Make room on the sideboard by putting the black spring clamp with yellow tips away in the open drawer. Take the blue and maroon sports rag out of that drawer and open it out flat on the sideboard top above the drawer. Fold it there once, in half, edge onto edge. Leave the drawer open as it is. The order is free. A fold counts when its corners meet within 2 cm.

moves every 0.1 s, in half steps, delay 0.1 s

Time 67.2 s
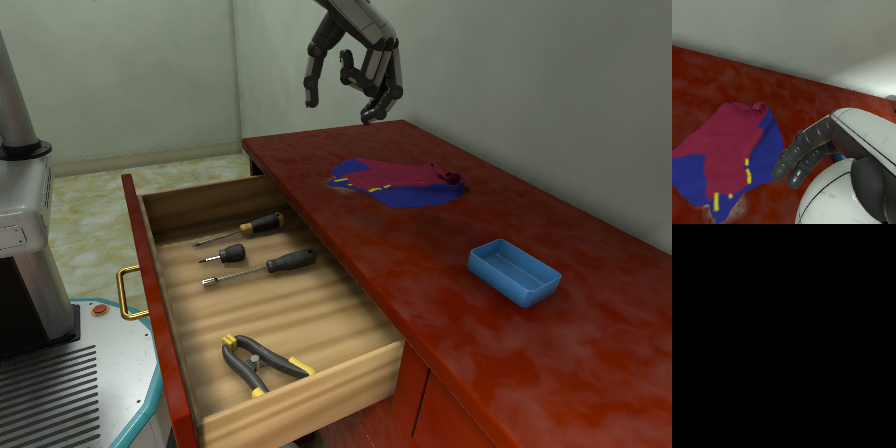C532 R511549419484599503598517488064t521516677i534601678m509603678r486557594l470556585e388463395

Rt500511500
Rt500512500
Rt500506499i499496499m500496499
Rt501517497i499491498m500491497r500501496l501500497
R501500498t500503500i500498500m500498500r500500501l501500500
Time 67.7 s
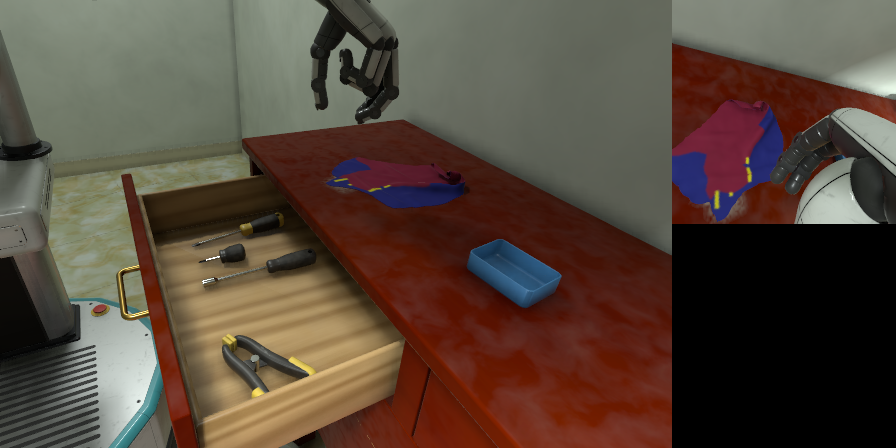C532 R511549419483598502598517488044t521532676i533596678m509597678r486557594l470556585e388463395

R519512504500496497500t500506501i501497501m500497501r500500501l500500501
R541524512499494494500t499499501m500499501
R561538522500492493500t500503500m500497500
R573544529500490490500t500504499i499497499m500498499r500500499l501500499
R579550531501490488500t501511498i499494498m500495498r500500496l501500497
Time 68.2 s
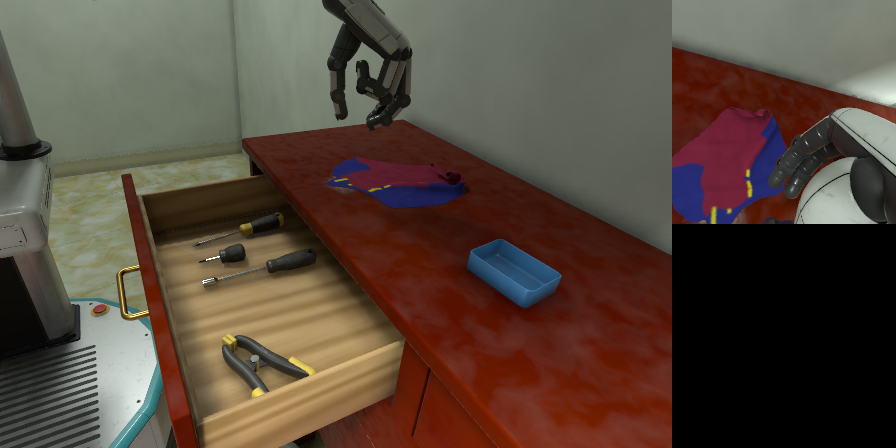C532 R519554422486599501599515492032t521539676i534592678m509592678r486557594l469556585e395468397

R579552531501490486500t500499500i500499500m501500500r500500501l501500500
R578552529501490486500t500504500i500498500m500498500r500500499l500500499
R578550532501490486500t499496501i500504501m500502501r500500502l500500502
R578550532502490484500
R570550529501490486500m500502501
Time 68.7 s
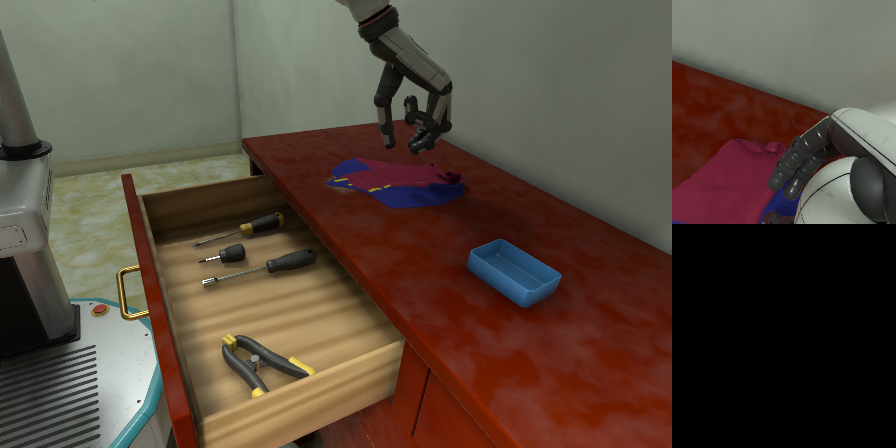C532 R544570431495600499600505503025t522544676i533590678m509590677r486557593l470556584e415490402

R544552517503494490500
R520552507
R506544499502500494500
R497534500
R482516504500506497500
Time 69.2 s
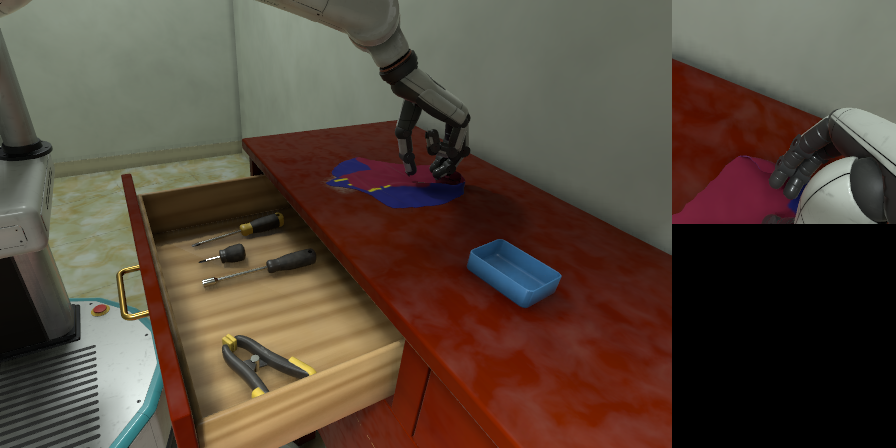C532 R552584434500600500600500507029t521542676i533592678m509592678r486557594l470556585e420499403

R470504510501510498500
R463504513500512500500
R465504511500512500500t501498501
R463504513500512500500t501497501
R461504513499512502500
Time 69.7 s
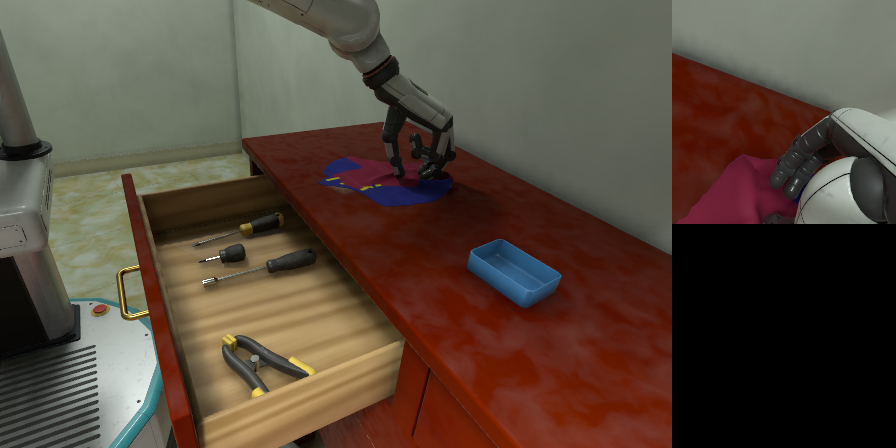C532 R545585437502600501600498498026t521544676i533592678m509592678r486557594l470556585e414490405

R459504515499512502500t501495502
R461504513499512502500
R462504512499512502500t501495502
R466506510497512500500t501495501
R476504505498508493500t501495501
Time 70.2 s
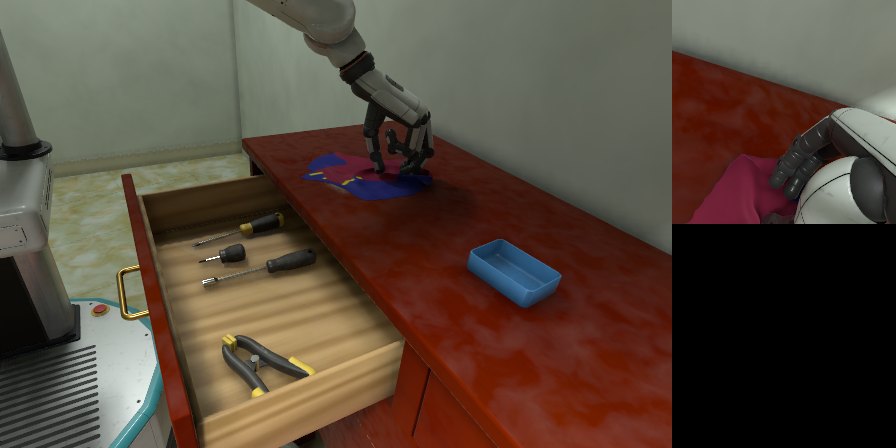C532 R536584440502600500599498487028t521543677i533592678m509592678r486557594l470556585e408484408

R486504502497502488500t501493501i500501500m500502500
R496506499t501486500i500507500m500507500
R504506498t501490501i500502500m500502500
R508508496t501486500i500505500m500505500
R508508496500500503500m500502500
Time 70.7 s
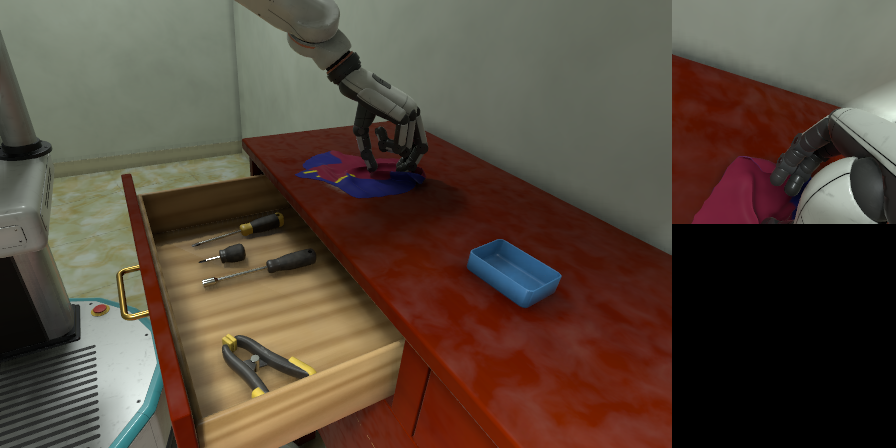C532 R536584441508600499599492485039t522536677i533596678m509596678r486557594l470556585e407482409

R508508496500500503500t500485500i500508500m500508500
R508506496500502503500t500489501i500503500m500503500
R508506496t500486500i500507500m500507500
R508506496499500502500t500491500i500503500m500504500
R508506496t501487500i500509500m500509500
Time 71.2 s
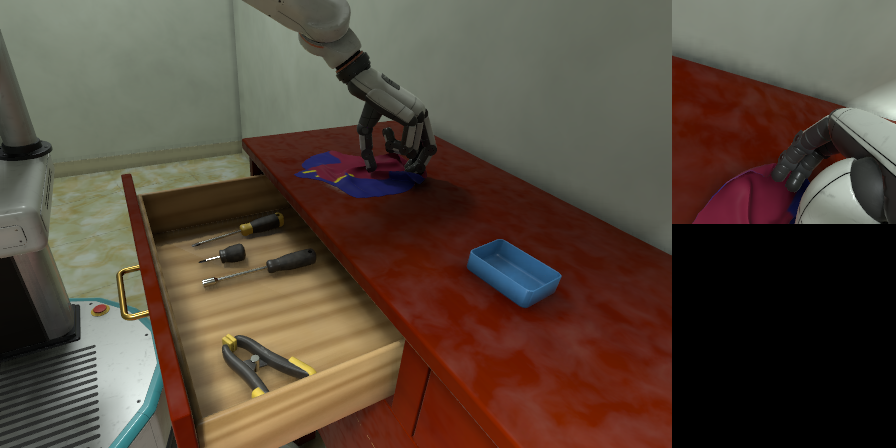C532 R538584441505600500599495485060t521523676i533604678m509604678r486557594l470556585e410486409

R508506496500500500500t500492500i500504500m500504500
R510506497t500489500i500508500m500508500
R510506497500500500500t500493500i500504500m500504500
R510506497t500490500i500509500m500508500
R508506496t501494500i500504500m500504500
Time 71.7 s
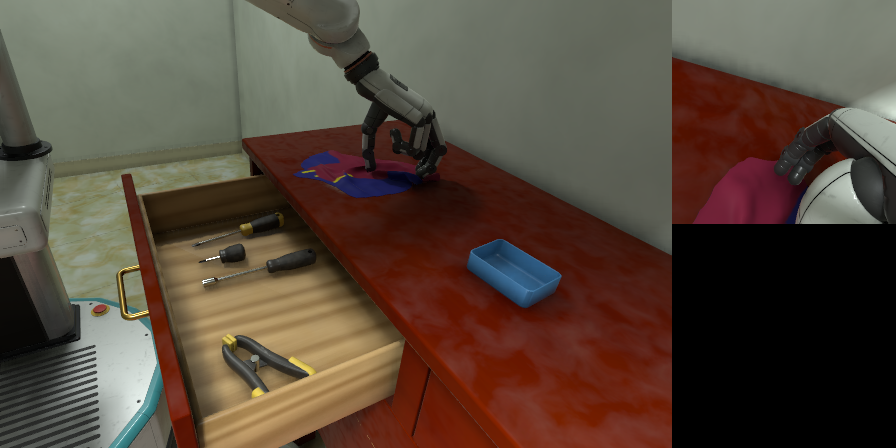C532 R541584440503600500599497485080t521512676i533613678m509613678r486557594l470556585e412488409

R508504496t501491499i500508500m500508500
R508504496t501495500i500504500m500505500
R510504497500502500500t500491500i500509500m500509500
R510504497t500488499i500512500m500512500
R511502495t501483499i500515500m500516500
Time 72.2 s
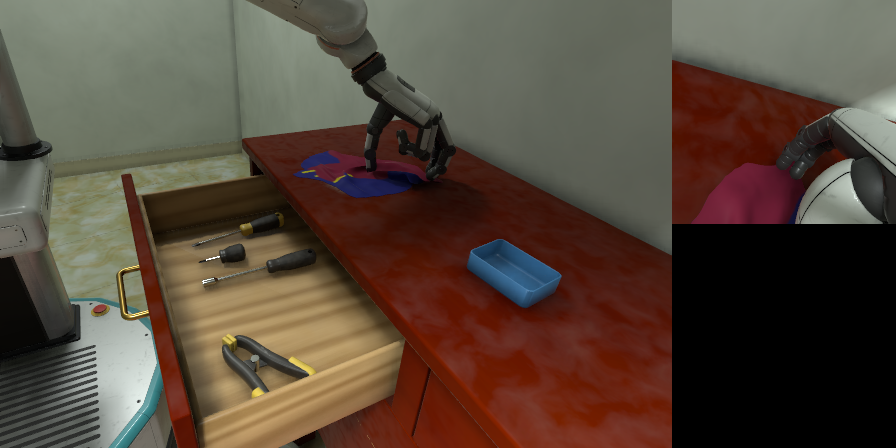C532 R544585440502600500599498485100t521502676i533623678m509623678r486557594l470556585e414491409

R509502494t501494500i500503500m500507500
R505502496t501495500i500503500m500510500
Rt500494499i500507500m500513499
Rt500488497i500510501m499521499
Rt501489496i500507500m499521498
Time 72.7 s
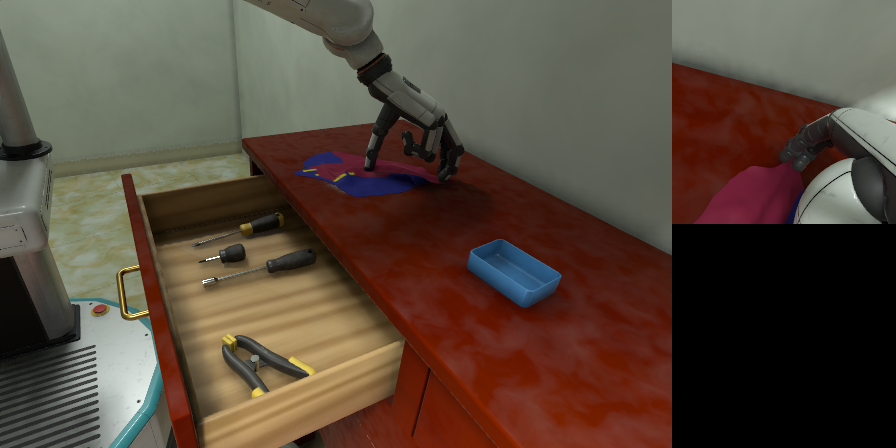C532 R546585440502600500599498484135t522486675i534640678m509643678r486557594l470556585e415493409

Ri500505499m500507500
Rt500500499i500505499m500496501
Rt500504502
Rt499507503m500495500
Rm500498500
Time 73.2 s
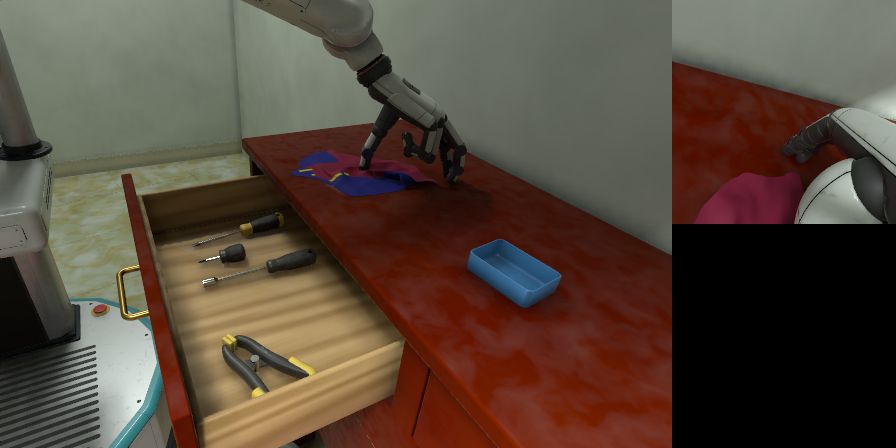C532 R546585439503600500599497484137t522480673i534648677m509651678r486557594l470556585e415493409

hold
Rt499503501
hold
hold
Rt500503501
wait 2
Rt500503500
hold
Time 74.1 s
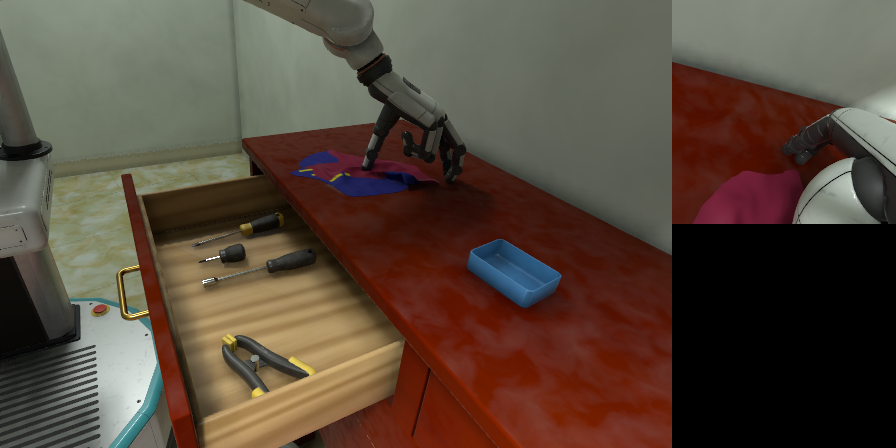C532 R546585439502600500599498484137t522484675i534648677m509649678r486557594l470556585e415494409

hold
Rt500503500
Rt500504501
hold
hold
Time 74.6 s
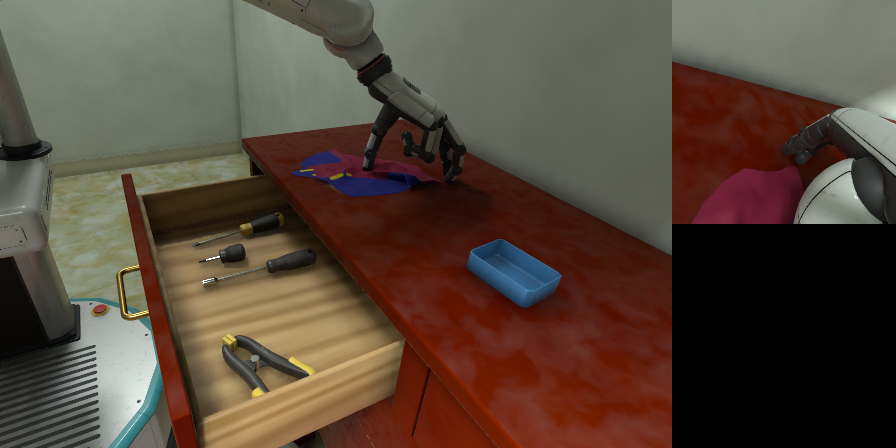C532 R546585439502600500599498484137t522486675i534648677m509649678r486557594l470556585e415494409

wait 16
Rt501502500
hold
hold
hold
Rt500502501
hold
hold
hold
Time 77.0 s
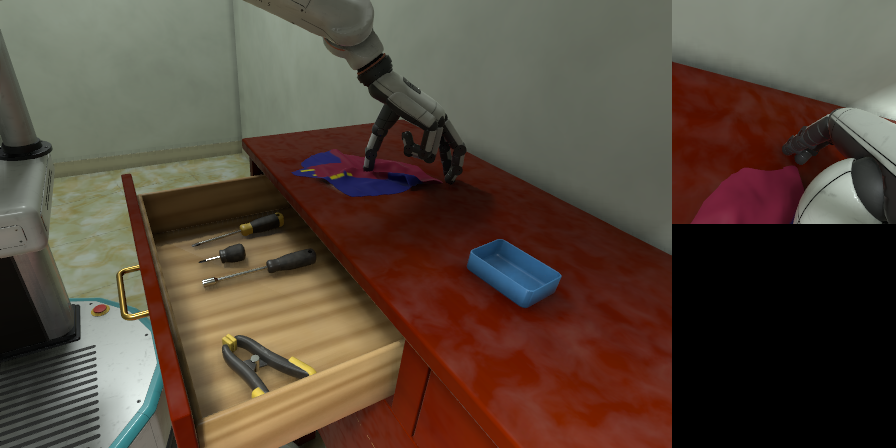C532 R546585439502600500599498484137t522488675i534648677m509649678r486557594l470556585e415494409

hold
Rt500501500
R498496499
R498476499
R492452497500500500500t500510503i500495501m500497500
R473432490500500503500t499513502i500489501m500491500
R453428480500502507500t499514501i500486501m500488500
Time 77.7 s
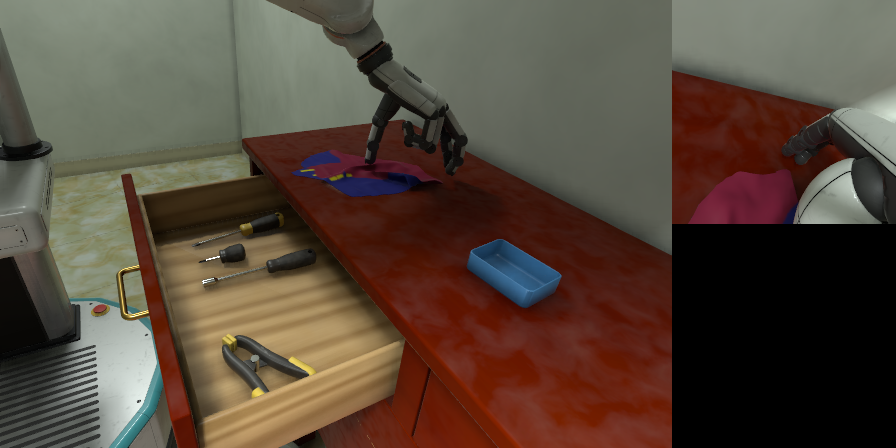C532 R543577438501600500599499484126t522497677i534642678m509645678r486557594l470556585e412488408

R436434476502502511500i500489500m500488500
R427442471502502514500t500507499i500489500m500488500
R422446468502502514500t500510499i500490499m500488500
R422446468502504514500t500511500i500489500m500488500
R424448469503504517500t500511500i500488500m500488500
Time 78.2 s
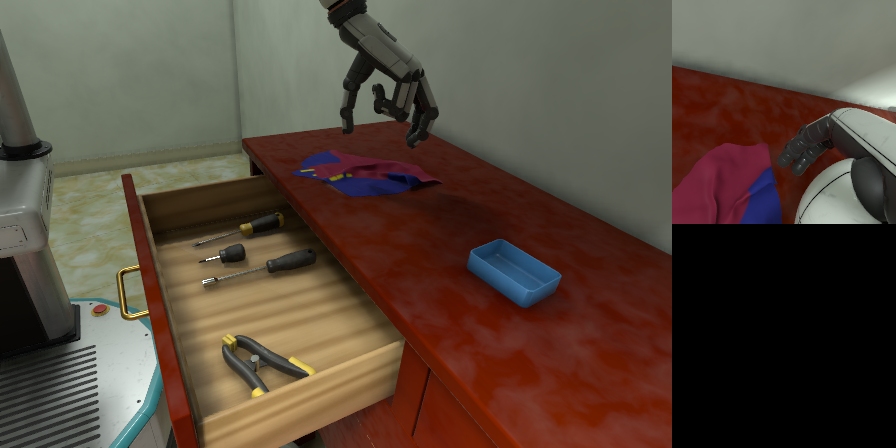C532 R524561431492600502598508481090t521513677i534623678m508625678r486557594l470556585e398471402

R427450471503502517500t500510500i500487500m500488500
R440458476501502513500t500509500i500488500m500488500
R459470482500502510500t500509500i500488500m501488500
R477484491t500509500i500490500m501488500
Rt500508500i500495500m500495500
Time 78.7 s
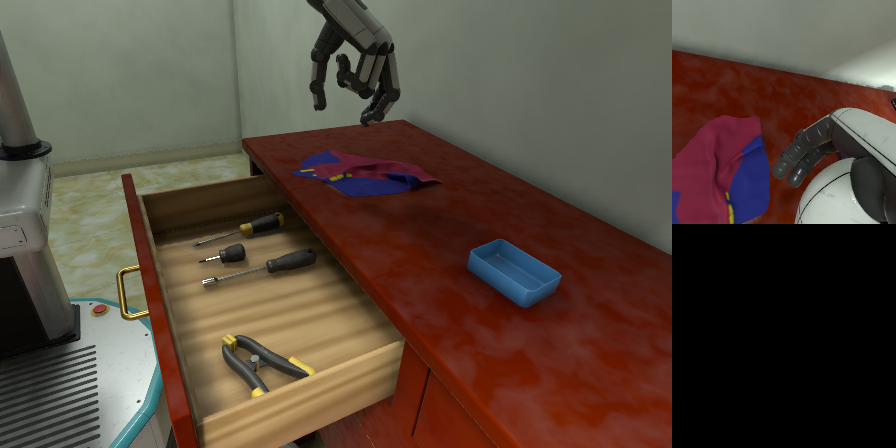C532 R510551425484599504596517480056t521528677i534603678m509606678r486557594l470556585e389464398

Rt500502500i500497500m500495500
Rt500503500
Rt500505499i500496499m500496499r500500499l500500499
R500504507498508499500t500504500i500496500m500496500r499500500l501500500
R502512514497518498500t500508500i500491500m500492500r500500501
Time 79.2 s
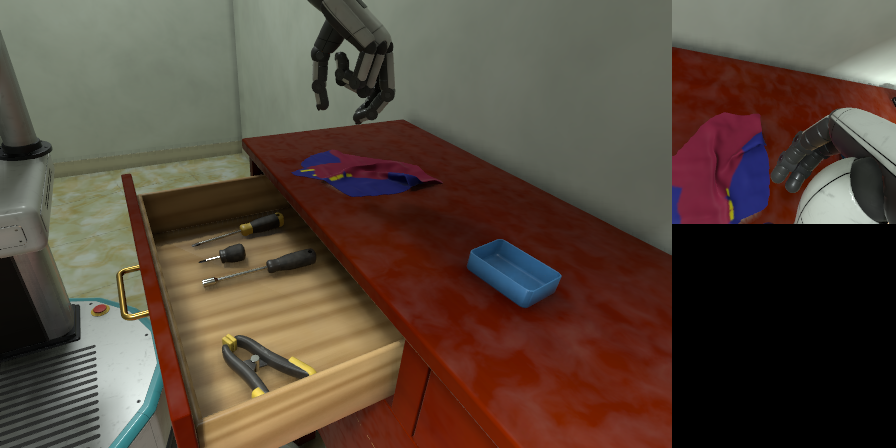C532 R510552426483599504596517477043t521535676i533598678m509599677r486557593l470556584e389464398

R503520522495524494500t500510500i500490500m500489500r500500501
R507526525493530492500t500511500i500488500m500488500
R504528528493532492500t500509500i500496500m500495500
R506528529493534492500t500502500i500496500m500496500
R509528529493534492500i500499500m500499500
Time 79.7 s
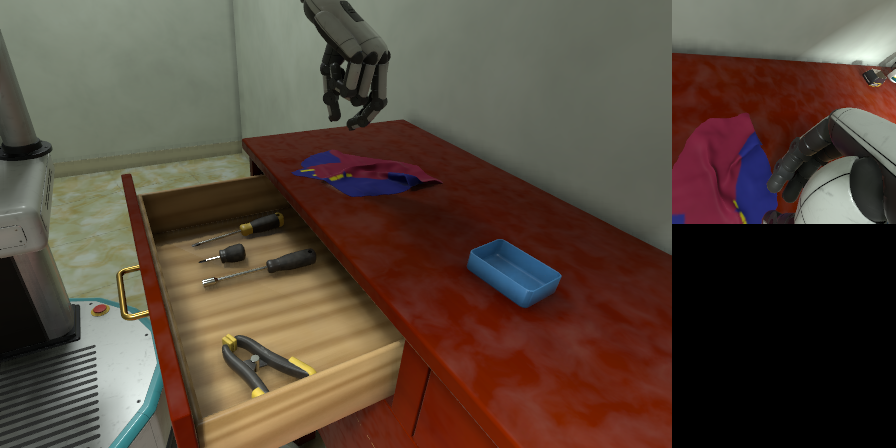C532 R513559433490599503586510451018t521547677i534586678m509587678r486557594l470556585e393468405

R510528527493532492500t501510497i499493498m499494498r500500497l500500498
R510528527495532494500t500501500i500499500m500499500r500500499l500499500
R507528528495532494500t500504499i500498499m500498499l500500499
R507528528493532492500t501510497i499495499m500495498r500501497l500501497
R507528528492532494500t500499500i500501500m500500501r500500501l500501500
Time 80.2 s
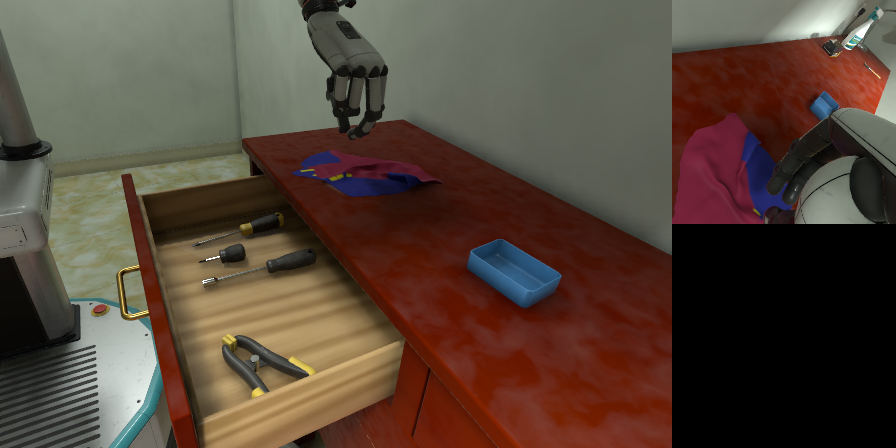C532 R516566440497600499567501426007t522554675i533581677m509582676r486557592l470556583e401479415

R510528527492534494500t500504499i500499500m500498500r500500499l501500499
R512530528495532494500t499492503i501505502m500504502r500500503l500500502
R512530528495532494500l500500502
R507534528494530495500
R501544518495518496500
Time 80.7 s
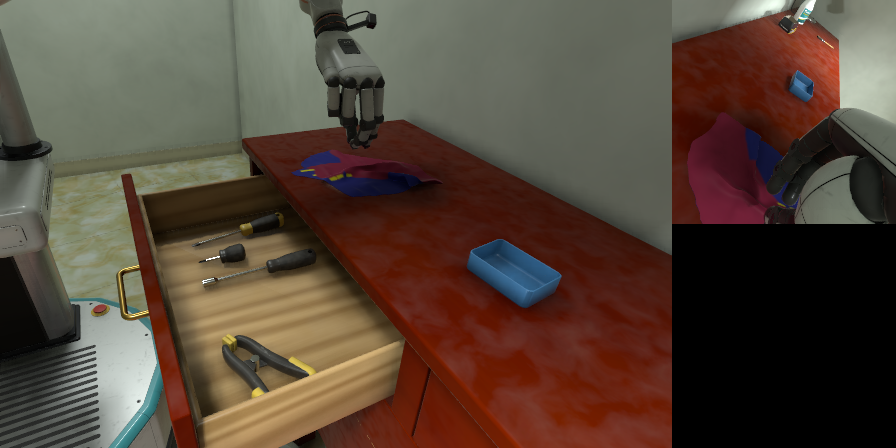C532 R519575448502600493541493409013t521550677i534584678m509584678r486557594l469556585e411500427

R499552509498508499500t500499500
R499546502
R500534497t500498500i500502500m500502500
R501516491503498500500t500492500i500508500m500508500
R502506487506500502500t500497500i500502500m500502500
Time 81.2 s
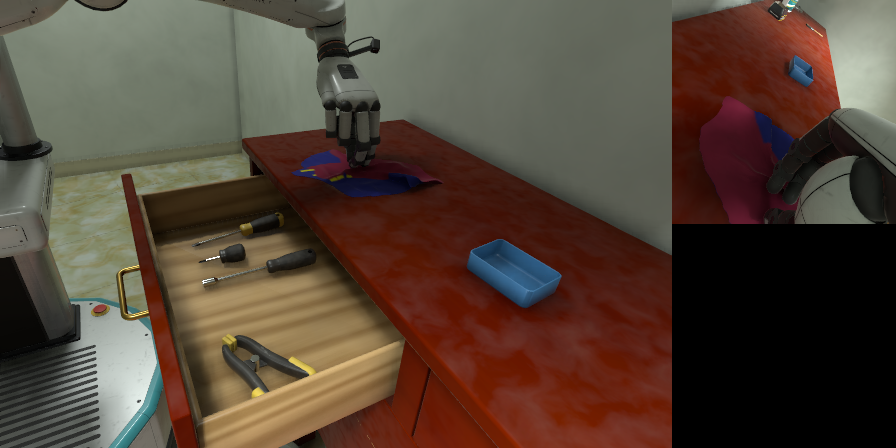C532 R519584449503600493538492408018t521548676i534587678m509587678r486557594l469556585e413506429

R503506485t500492500i500506499m500506500
R503506485503500502500t501494501i500502500m500502500
R505506484t501489500i500508500m500508500
R505506484502500501500t502493500i500503500m500503500
R503506485t502490500i500507500m500507500
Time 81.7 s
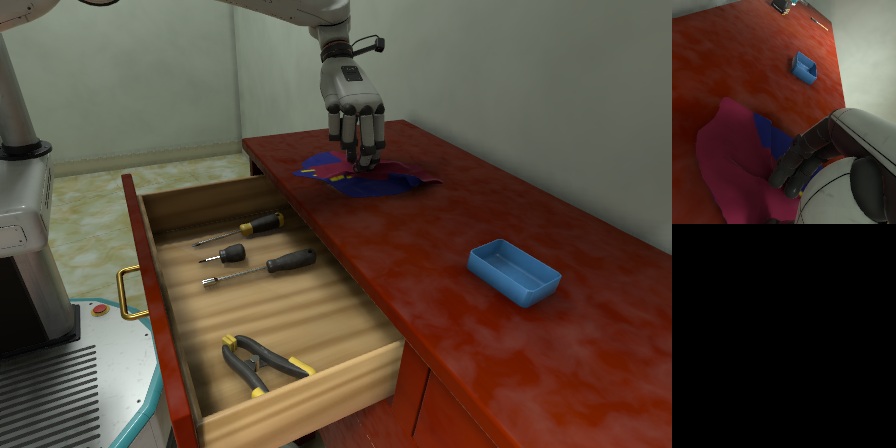C532 R521584446501600497537496407038t520535676i534594678m509595678r486557594l469556585e414505426

R503504485t503494500i500503500m500503500
R503504485500500500500t503490500i500508500m500508500
R503504485t504495500i500504500m500504500
R503504485500500500500t504491500i500508500m500508500
R502504487t504495501i500504500m500504500
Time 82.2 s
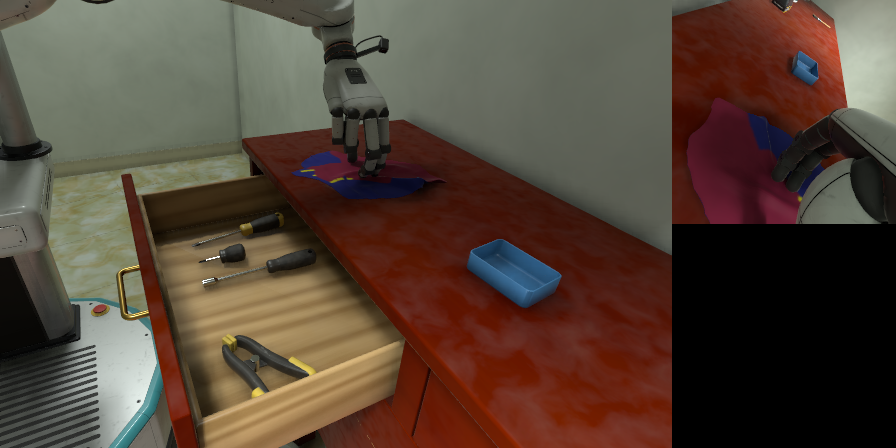C532 R522585443501600498538498407058t521524676i534603678m509603678r486557594l469556585e414504424

R503502485t503491500i500509500m500509500
R503504485499500502500t503495501i500504500m500504500
R503504485t502492500i500508500m500508500
R502504487500500500500t502496500i500504500m500504500
R502504487t502493500i500509500m500508500
